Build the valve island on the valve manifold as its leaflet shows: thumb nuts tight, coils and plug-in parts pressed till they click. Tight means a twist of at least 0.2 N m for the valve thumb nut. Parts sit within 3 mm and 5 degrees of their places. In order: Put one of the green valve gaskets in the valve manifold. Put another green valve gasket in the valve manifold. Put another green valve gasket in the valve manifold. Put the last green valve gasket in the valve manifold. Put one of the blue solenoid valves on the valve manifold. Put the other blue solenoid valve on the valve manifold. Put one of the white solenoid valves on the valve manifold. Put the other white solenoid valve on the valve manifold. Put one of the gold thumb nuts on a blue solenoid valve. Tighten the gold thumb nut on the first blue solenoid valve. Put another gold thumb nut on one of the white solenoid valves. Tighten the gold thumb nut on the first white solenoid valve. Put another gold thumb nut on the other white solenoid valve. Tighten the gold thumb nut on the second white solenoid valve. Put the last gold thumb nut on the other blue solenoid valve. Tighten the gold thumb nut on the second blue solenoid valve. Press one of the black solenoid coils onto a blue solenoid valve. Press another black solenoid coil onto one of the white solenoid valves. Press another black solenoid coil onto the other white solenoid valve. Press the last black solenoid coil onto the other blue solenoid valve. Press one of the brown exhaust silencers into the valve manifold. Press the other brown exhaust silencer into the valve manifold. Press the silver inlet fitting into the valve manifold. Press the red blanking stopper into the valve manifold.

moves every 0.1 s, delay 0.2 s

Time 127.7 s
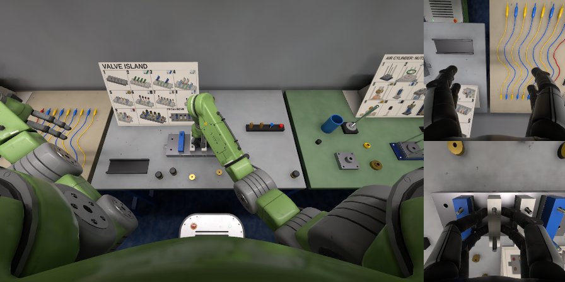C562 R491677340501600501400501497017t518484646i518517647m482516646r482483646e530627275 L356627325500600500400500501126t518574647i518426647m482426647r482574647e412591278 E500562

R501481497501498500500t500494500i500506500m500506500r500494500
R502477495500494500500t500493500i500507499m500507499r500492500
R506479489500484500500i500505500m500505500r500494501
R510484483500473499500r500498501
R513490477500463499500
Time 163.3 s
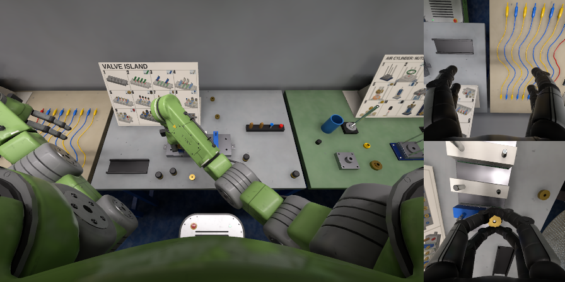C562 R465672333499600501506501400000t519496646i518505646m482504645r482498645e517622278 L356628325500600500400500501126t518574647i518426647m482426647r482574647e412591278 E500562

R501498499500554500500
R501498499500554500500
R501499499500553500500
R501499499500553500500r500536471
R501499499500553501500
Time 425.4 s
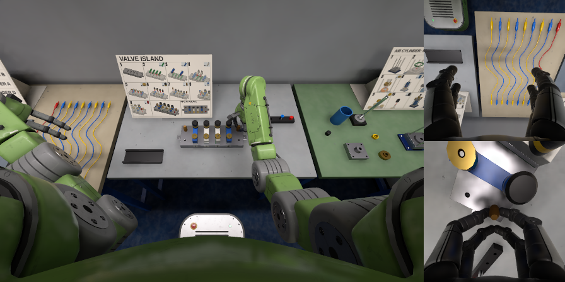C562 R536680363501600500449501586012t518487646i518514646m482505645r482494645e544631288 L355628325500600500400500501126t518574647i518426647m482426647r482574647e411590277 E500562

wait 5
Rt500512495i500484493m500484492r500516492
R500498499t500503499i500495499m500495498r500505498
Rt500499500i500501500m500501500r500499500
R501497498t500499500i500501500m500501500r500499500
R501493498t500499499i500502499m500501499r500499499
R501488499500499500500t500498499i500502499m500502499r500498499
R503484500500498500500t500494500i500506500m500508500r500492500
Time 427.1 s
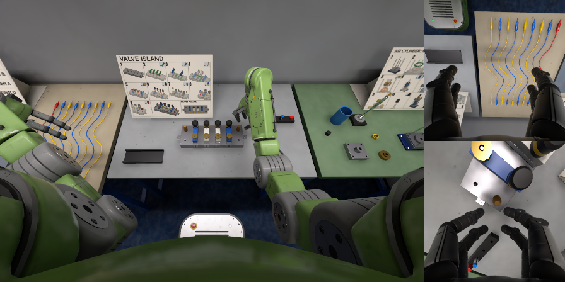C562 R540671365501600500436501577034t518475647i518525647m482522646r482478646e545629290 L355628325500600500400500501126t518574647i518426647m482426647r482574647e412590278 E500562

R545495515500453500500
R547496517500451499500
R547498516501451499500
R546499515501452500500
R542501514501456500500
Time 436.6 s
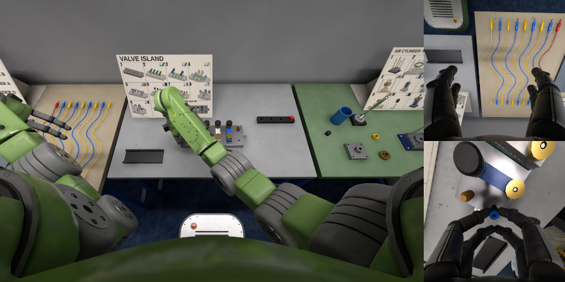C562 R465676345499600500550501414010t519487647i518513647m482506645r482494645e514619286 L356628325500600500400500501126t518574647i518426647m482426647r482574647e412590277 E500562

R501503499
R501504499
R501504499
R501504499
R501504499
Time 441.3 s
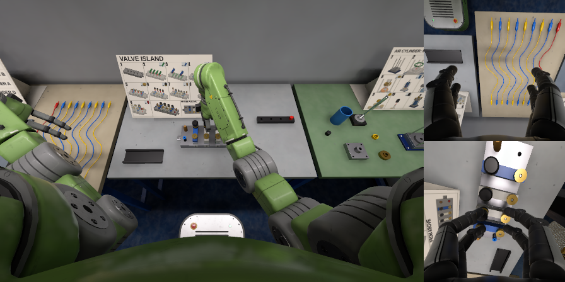C562 R501659355498600501524502403034t519475646i518525646m482524647r482475646e531618287 L356628325500600500400500501126t518574647i518426647m482426647r482574647e412590277 E500562

R562500516500514500500
R562500516500514500500
R562502516500514499500
R562503516500514499500
R561504516501513499500
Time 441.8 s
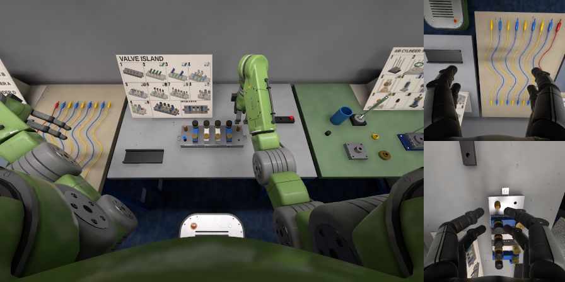C562 R534660364498600501497501400034t519475646i518525646m482524647r482475646e544618291 L355628325500600500400500501126t518574647i518426647m482426647r482574647e412590278 E500562

R561505516501513499500
R561506515501514499500
R561507515501514499500
R560510515501513500500
R556513515501512500500
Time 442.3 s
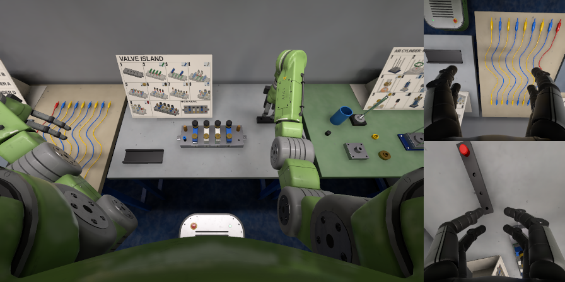C562 R568663373499600501471501404034t519475646i518525646m482524647r482475646e557615299 L355628325500600500400500501126t518574647i518426647m482426647r482574647e411590277 E500562

R545516512501510499500
R533517509501508499500
R519513505
R507509501501502499500
R501506499
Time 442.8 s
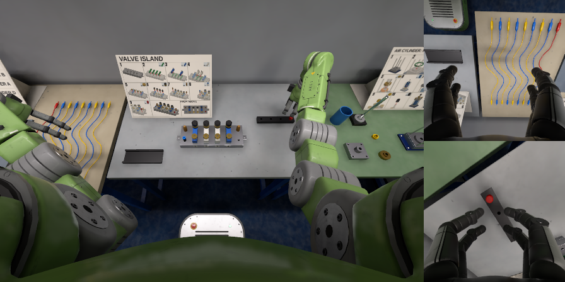C562 R594671381499600500452500412034t519475646i518525646m482524647r482475646e570608308 L355627325500600500400500501126t518574647i518426647m482426647r482574647e411590277 E500562

hold
R500500500
hold
hold
hold
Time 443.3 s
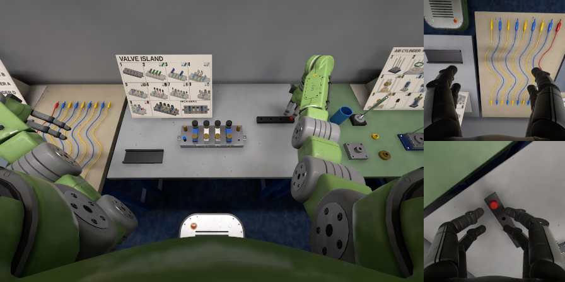C562 R597674381500600501450501413034t519475646i518525646m482524647r482475646e571608309 L355628325500600500400500501126t518574647i518426647m482426647r482574647e411590277 E500562

hold
hold
hold
R499500498
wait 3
R501506498t500501500i500499500m500498499r500501500
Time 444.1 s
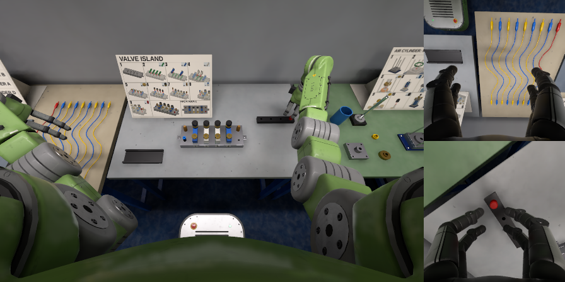C562 R596674381500600501450501413034t519475646i518525646m482524647r482475646e571608308 L355628325500600500400500501126t518574647i518426647m482426647r482574647e411590277 E500562

R501514497501500500500t500505499i500492498m500491498r500508498
R501518497t500502500i500499500m500498500r500502500
R501518499t500504499i500495499m500495499r500505499
R501514499t500500501i500502501m500503501r500498501
R500509499
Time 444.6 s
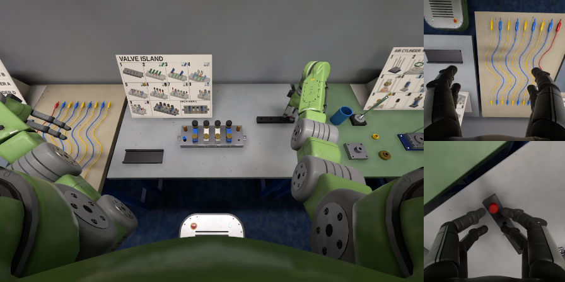C562 R597680381500600502450501413027t519478646i518521646m482520646r482479646e571610308 L355628325500600500400500501126t518574647i518426647m482426647r482574647e411590277 E500562

hold
hold
R500499498
hold
hold
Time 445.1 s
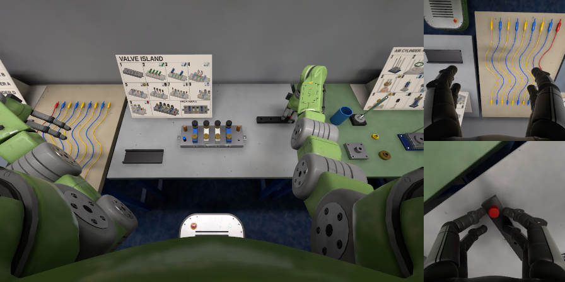C562 R597684381500600502450502413028t519478647i518522646m482522647r482478646e571610308 L355628325500600500400500501126t518574647i518426647m482426647r482574647e411590277 E500562

hold
Rt500506500i500496500m500495500r500504500
hold
Rt500506500i500496500m500495500r500505500
Rt500506500i500496500m500495500r500505500
Rt500506500i500496500m500495500r500504500
Rt500501499i500496500m500495500r500505500
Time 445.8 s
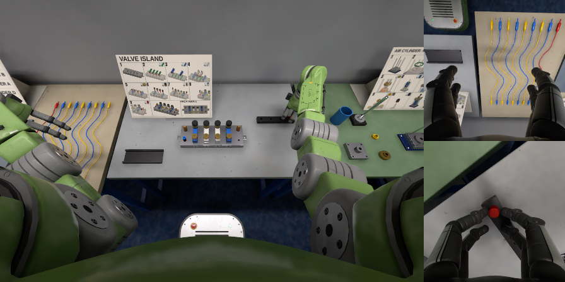C562 R597684381500600502450502413019t519484647i518519646m482518647r482482646e571610308 L355628325500600500400500501126t518574647i518426647m482426647r482574647e411590277 E500562

Ri500501500m500495500r500505500
Rt500500499m500495500r500505500
Ri500501500m500495500r500505500
Rm500495500r500505500
Rm500495500r500505500
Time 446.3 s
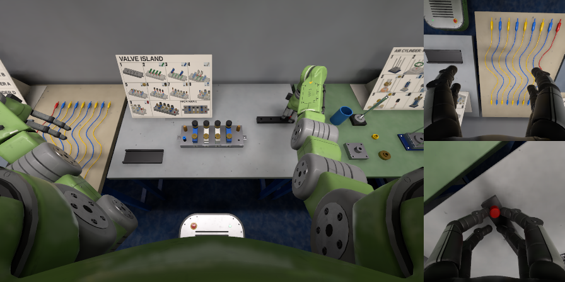C562 R597684381500600502450502413017t519485647i518518647m482510647r482489647e571610308 L355628325500600500400500501126t518574647i518426647m482426647r482574647e411590277 E500562

Ri500498499m500498499r500501499
Rt500507497i500489496m500490495r500509495
Rt500514494i500480492m500482490r500518490
Rt500517492i500476489m500477486r500523487
Rm500478487r500522488
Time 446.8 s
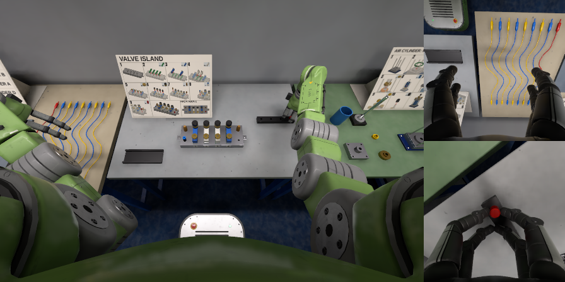C562 R597684381500600502450502413015t519486646i518516646m482506646r482493646e571610308 L355628325500600500400500501126t518574647i518426647m482426647r482574647e411590277 E500562

hold
hold
R501491499500500501500
R501483498499501501500
R499478497500502500500
R495478495500506500500
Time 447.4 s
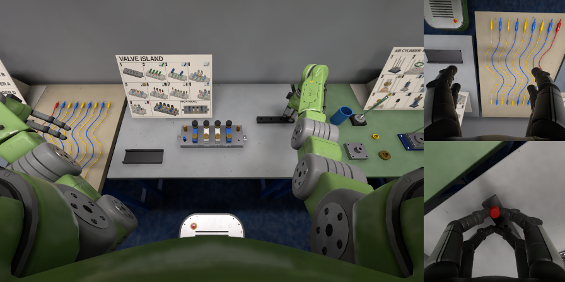C562 R597681381499600502450501413012t519487646i518515646m482505645r482494645e571609308 L355628325500600500400500501126t518574647i518426647m482426647r482574647e411590277 E500562

R487481491499515500500
R477484486499526500500
R466488480499538500500
R458490476499546501500
R454493474499550501500
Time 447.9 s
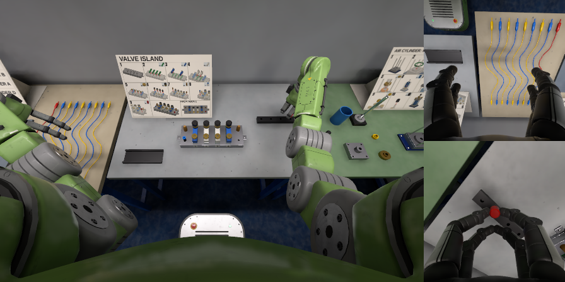C562 R589671377500600502426501432012t519487646i518515646m482505645r482494645e568613304 L355627325500600500400500501126t518574647i518426647m482426647r482574647e411590277 E500562

R453496474499553501500
R452498474499553501500
R452500474499553501500
R452501473498553501500
R453503473498552501500e482511480
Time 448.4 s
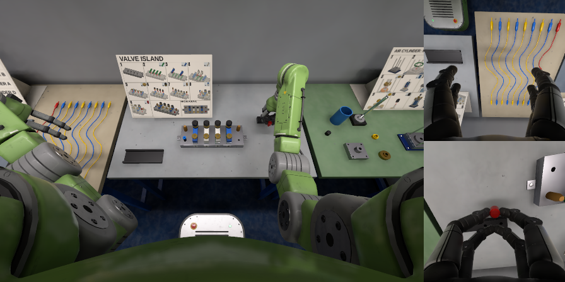C562 R564668364501600502402501522012t519487646i518515646m482505645r482494645e556626291 L355628325500600500400500501126t518574647i518426647m482426647r482574647e411590278 E500562

R457505475499548501500e485506480 Le500501501
R463507478499543501500
R471509483499534501500
R479511488499525501500
R489509494500514501500
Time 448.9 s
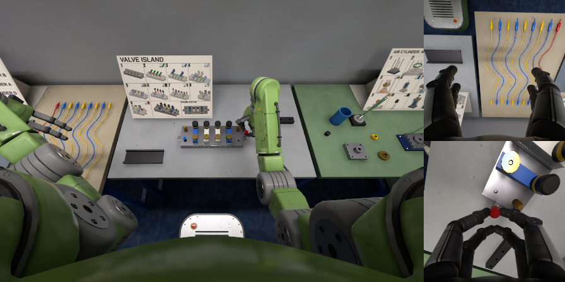C562 R541672351501600500456501590012t519487646i518515646m482505645r482494645e547633279 L355629325500600500400500501126t518574647i518426647m482426647r482574647e412591278 E500562

R496507497500506500500
R500505498
R500503498500501501500
hold
R501500499
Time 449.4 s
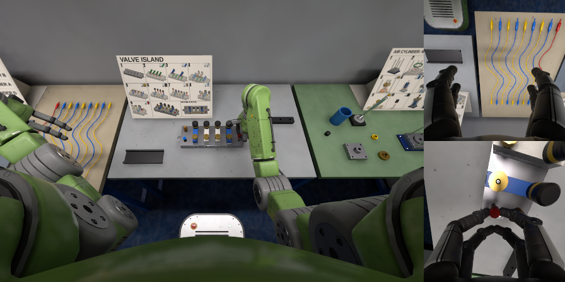C562 R536676349501600499474501596012t519487646i518515646m482505645r482494645e545636276 L355629325500600500400500501126t518574647i518426647m482426647r482574647e412591278 E500562

hold
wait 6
R502500499
hold
hold
hold
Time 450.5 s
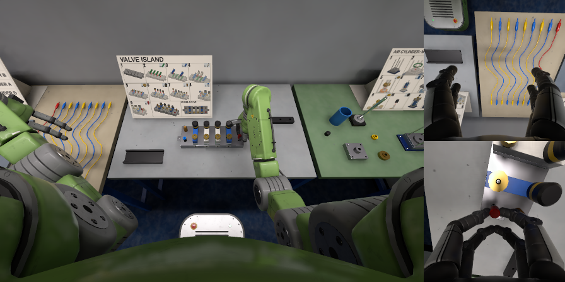C562 R536676349500600499474501597012t519487646i518515646m482505645r482494645e545636276 L355629325500600500400500501126t518574647i518426647m482426647r482574647e412591278 E500562

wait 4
R501500497500500501500
R501501497
R501502498
R501503499
R501504499
R501504499
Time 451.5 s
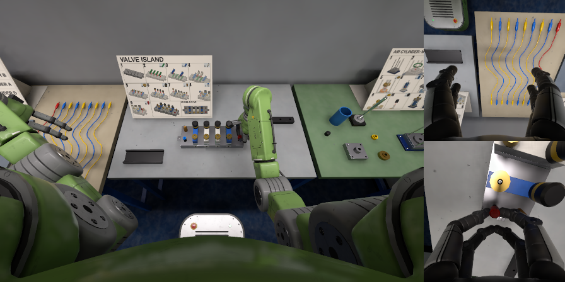C562 R536677348500600499474501597012t519487646i518515646m482505645r482494645e545637275 L355629325500600500400500501126t518574647i518426647m482426647r482574647e412591278 E500562

R501504499
R501505499
R501505499
R501504499
R501504499
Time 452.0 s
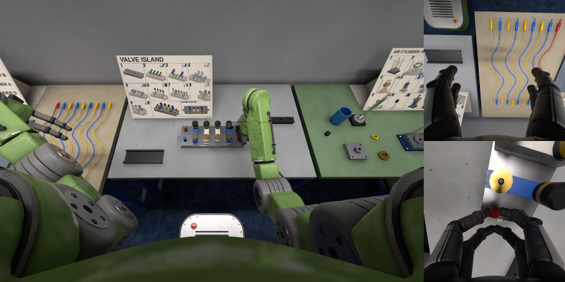C562 R536680348500600499474501597012t519487646i518515646m482505645r482494645e545638274 L355629325500600500400500501126t518574647i518426647m482426647r482574647e412591278 E500562

R501504499
R501504499
R501504499
R501505499
R501505499
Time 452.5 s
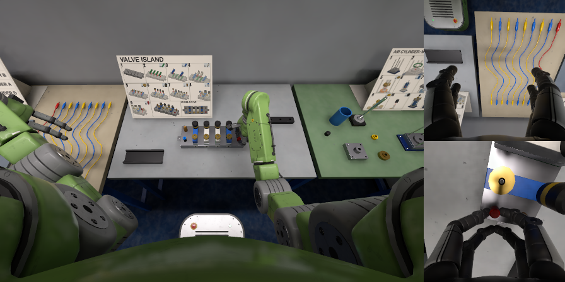C562 R536683348500600499474501597012t519487646i518515646m482505645r482494645e546638274 L355629325500600500400500501126t518574647i518426647m482426647r482574647e412591278 E500562

R501499499
R501499499500500500500
hold
hold
hold
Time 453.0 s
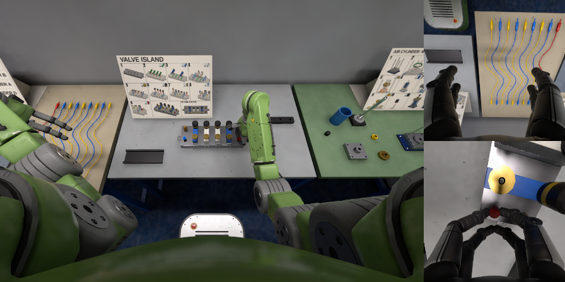C562 R536683348499600499474501596012t519487646i518515645m482505645r482494645e546638274 L355629325500600500400500501126t518574647i518426647m482426647r482574647e411591278 E500562

hold
R501499499
R501498499
hold
hold
hold
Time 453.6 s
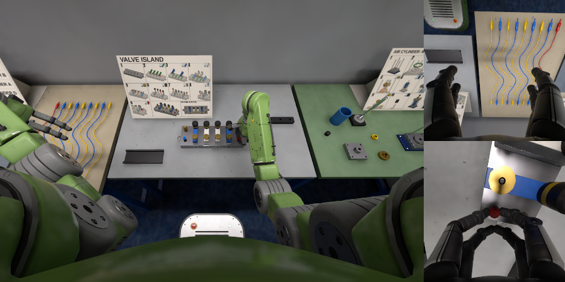C562 R536683348499600499474501597012t519487646i518515645m482505645r482494645e546638274 L355629325500600500400500501126t518574647i518426647m482426647r482574647e411591278 E500562

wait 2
Rt500509497i500489496m500489495r500511495
Rt500501500i500499500m500499500r500501500
R501498499t500499500i500501500m500501500r500499500
R501497499t500499500i500501500m500501500r500499500
R501493499500500499500t500498499i500501499m500501499r500498499
R501486499t500498499i500502499m500502499r500498499
R504478499500498499500t500492500i500509500m500513500r500487500
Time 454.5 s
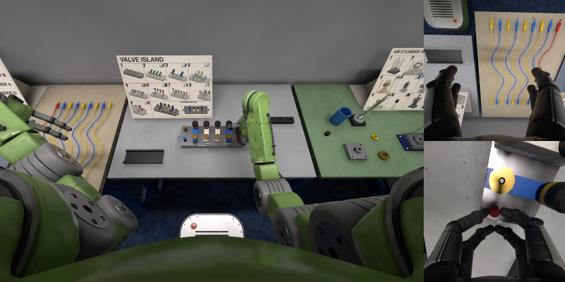C562 R536682348500600500474500596017t519485647i518517646m482507646r482492646e546638274 L355629325500600500400500501126t518574647i518426647m482426647r482574647e412591278 E500562

R510472499500496500500t500491501i500510501m500517501r500485501
R522471499500491500500t500494500i500506501r500487501
R535473498499486500500t500498500i500501501
R546477497499481500500m500503500
R554481495500477500500i500499500
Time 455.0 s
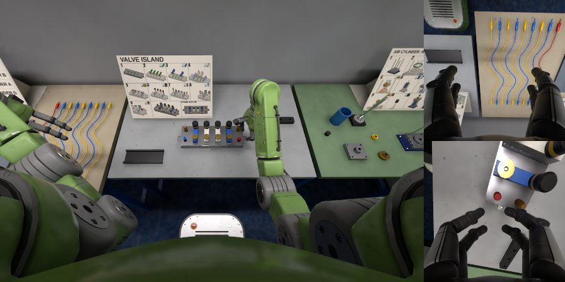C562 R543669348501600500464500593035t519476646i518526646m482523647r482477646e547634276 L355629325500600500400500501126t518574647i518426647m482426647r482574647e412591278 E500562

R558485490500474500500m500501500
R559488486500473499500
R559492483500472499500
R559494479500471499500
R557495475500472499500
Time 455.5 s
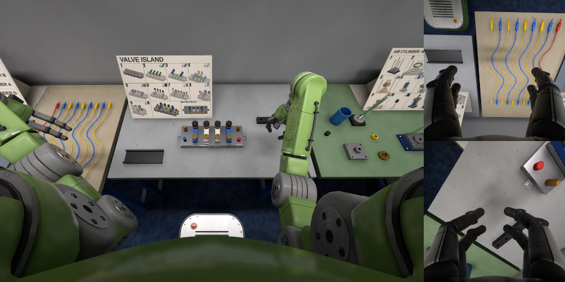C562 R572660344500600501426500568034t519475646i518525647m482525647r482476646e555624274 L355629325500600500400500501126t518574647i518426647m482426647r482574647e411591278 E500562

R555496471500472499500
R551497469500473499500
R546498469500476499500
R537500473499480499500
R528501478499485499500
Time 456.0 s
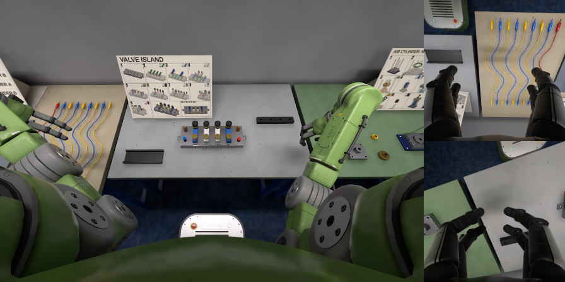C562 R602657329500600502402499522034t519475646i518525647m482525647r482476646e562619268 L355629325500600500400500501126t518574647i518426647m482426647r482574647e411591278 E500562

R518500485500490499500
R511500490500494499500
hold
hold
hold
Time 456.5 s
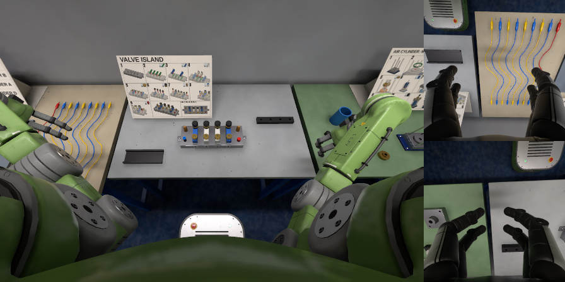C562 R613657320500600501400500500034t519475646i518525647m482525647r482476646e565616264 L355629325500600500400500501126t518574647i518426647m482426647r482574647e411591278 E500562

hold
hold
hold
hold
hold
